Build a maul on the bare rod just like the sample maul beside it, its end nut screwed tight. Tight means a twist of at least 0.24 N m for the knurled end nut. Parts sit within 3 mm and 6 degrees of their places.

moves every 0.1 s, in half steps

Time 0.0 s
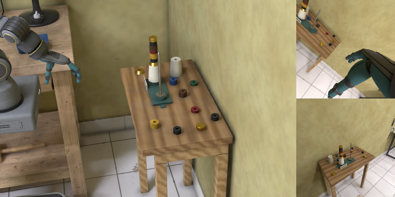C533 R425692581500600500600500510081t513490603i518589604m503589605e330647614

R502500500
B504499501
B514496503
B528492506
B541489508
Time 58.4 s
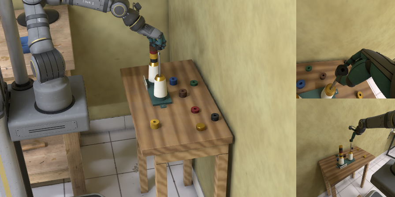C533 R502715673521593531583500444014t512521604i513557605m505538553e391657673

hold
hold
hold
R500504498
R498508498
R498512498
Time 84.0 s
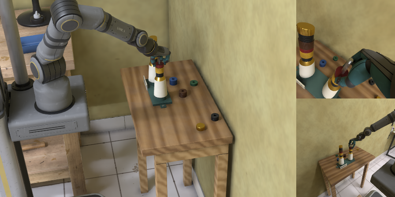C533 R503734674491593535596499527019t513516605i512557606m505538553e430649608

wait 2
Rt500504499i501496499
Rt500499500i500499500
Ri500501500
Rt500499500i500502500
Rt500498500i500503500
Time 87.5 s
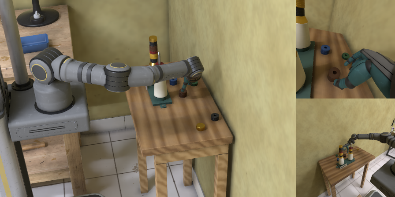C533 R529764678468593519551500586029t513511605i512568605m505537562e465707607

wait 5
R500498498
hold
hold
hold
R498508504
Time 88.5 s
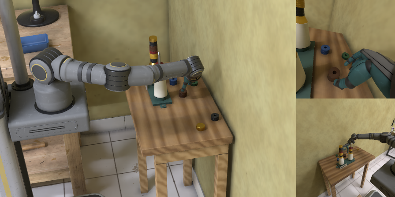C533 R529764678468593519552501586029t513511605i512568605m505537562e465706607

R493520510
R489534513
R485540511
R488534507
R490526505
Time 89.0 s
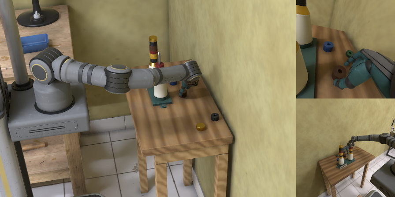C533 R527771680468593519552501586029t513511605i512568605m505537562e465709607

hold
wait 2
Rt499503500i500497500
Rt499505500i500495500
Rt500505500
Rt500504500i500495500
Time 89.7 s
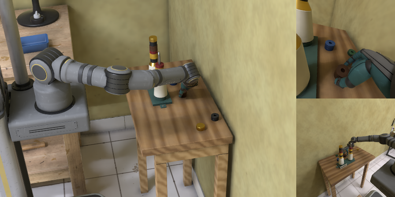C533 R526772681468593519552501586024t512514605i512565605m505537562e465709607

Rt500504500i500495500
R500500500t500504500
Rt500505500i500496500
Rt501504499
Rt501509498i502491498m500500498
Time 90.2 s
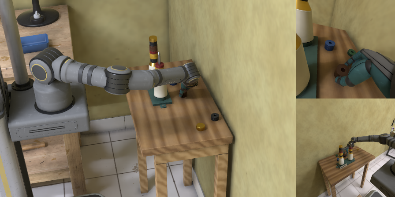C533 R526772681468593519552501586018t513518605i512561605m505537562e465709607

Rt501514496i502486496m500500497
Ri502485496
Rt501515496i502485496m500500497
Rm500500497
hold
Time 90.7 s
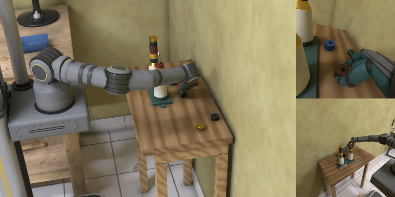C533 R526772681468593519552501586016t513519604i513559605m506537558e465709607

Rm500500497
hold
R500496498
R500486498m500500498
R498468498500502500500
R496444498500506500500
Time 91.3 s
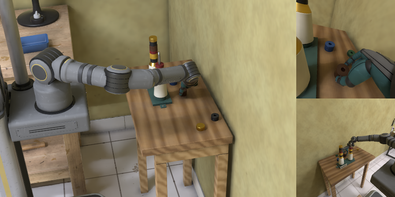C533 R526770681468593519552501586016t513519604i514559605m506537554e465708607

R492420498500510500500m500501499e491458473
R488398497502514500500e484438467
R486382497502520500500e476422465
R482374495500526500500e468412464
R476372493500530502500e460404468
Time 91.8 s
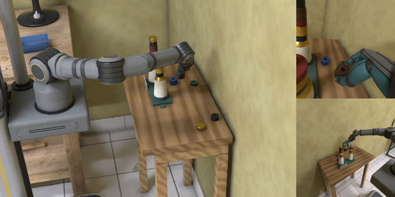C533 R524747680471593523563500578017t513519604i514559605m506538553e461693599

R469374488500536502500e448396469
R463378486500540500500
R455386485500542500500
R451396487500544500500
R447412487502544502500
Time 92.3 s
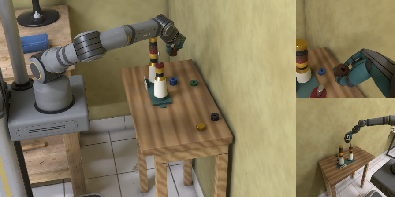C533 R515720677480593531584500554017t513519604i514559605m506538553e445667594

R443428487502544502500
R443460485500540502500
R447490487500532502500
R465516490500520502500
R484524495
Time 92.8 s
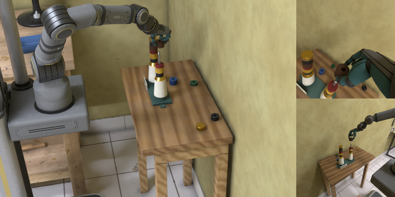C533 R504711674489593536596500529017t513519604i514559605m506538553e425650599

R498518498
hold
hold
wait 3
R502500500
R502502500
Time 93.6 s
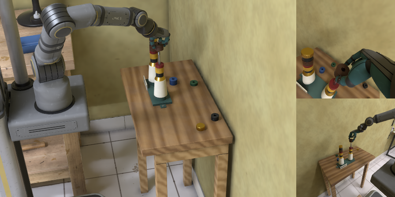C533 R503714674489593536596501527017t513519604i514559605m506538553e425650600

hold
hold
hold
R498506498
R496512496
R498516496
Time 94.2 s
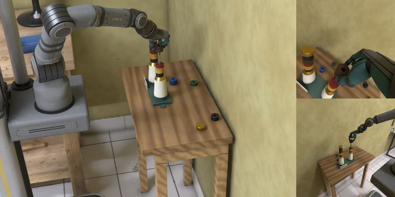C533 R502716674489593536596501527017t513519604i514559605m506538553e425650600

R500516498
R500516500
R500512502t502514497
R500508500
hold
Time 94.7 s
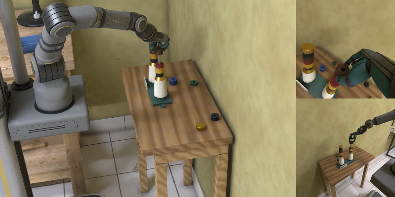C533 R502719674489593536596501527017t514519604i514559605m506538553e425649600

hold
hold
R502514500
R502530500
R502546500
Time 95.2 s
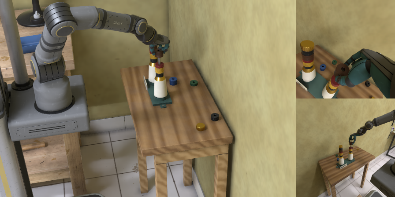C533 R502722674489593536596501527017t514519604i514559605m506538553e426649601

R502550498
R500542498
R500528498
R500514500
hold
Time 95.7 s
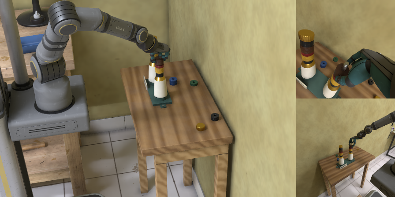C533 R502730674489593536596501527017t514519604i514559605m506538553e429650603

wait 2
Rt501511498i501489498
Rt500504499i500496499
Rt500499500i500501500
Rt500499500i500501500
Rt500498500i500502500
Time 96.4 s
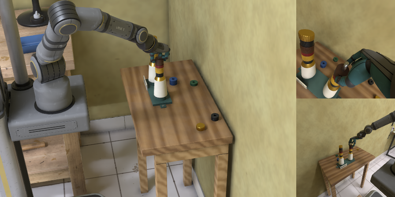C533 R502730674489593536596501527020t514517604i513561605m506538553e429649604

Rt500498500i500502500
Rt500494500i500506500m500500501
Rt499494500m500499504
Rt499496500m500498506
Rm500499506
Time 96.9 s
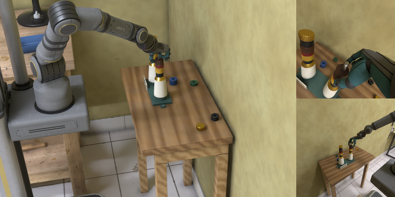C533 R502730674489593536596501527028t513511604i513567605m506536558e429649604

Rm500500505
Rm500500504
hold
hold
R505492488500506500500e492500494
R512484473500510500500e484498491
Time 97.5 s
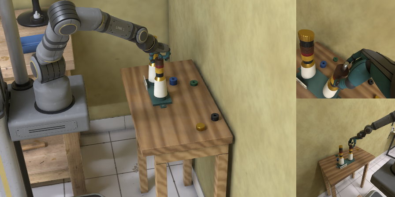C533 R503729673489593536596501526028t513511604i513567605m506536562e429649603

R525482455500518500500e480496493
R537486442500522500500
R556498429500530500500
R573512418500534500500
R583528418500538500500
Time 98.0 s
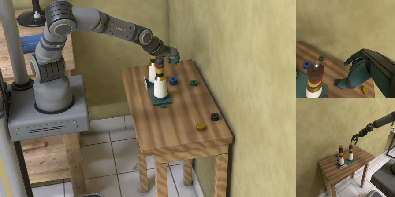C533 R513728660496593538600501507028t513511604i513567605m506536562e427649603

R587540421498538500500
R586546429498538498500
R584552435498538498500
R582560438498538498500
R581568440498540498500
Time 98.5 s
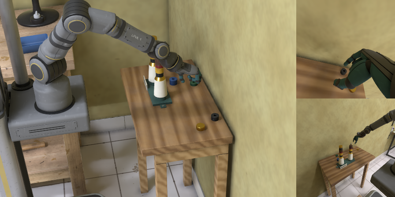C533 R532739643507593537597501478028t513511604i513567605m506536562e439652612

R579574446498540498500
R577578454498538498500
R564578466498534498500
R549576475498530498500
R533566488498526498500
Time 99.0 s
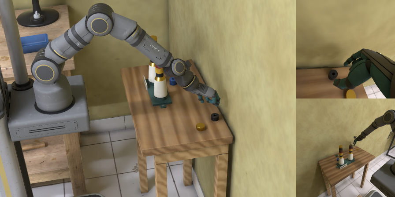C533 R548757633517593533587501451028t513511604i513567605m506536562e455664628

R520554497498520498500
R510532501
R504514500
hold
hold
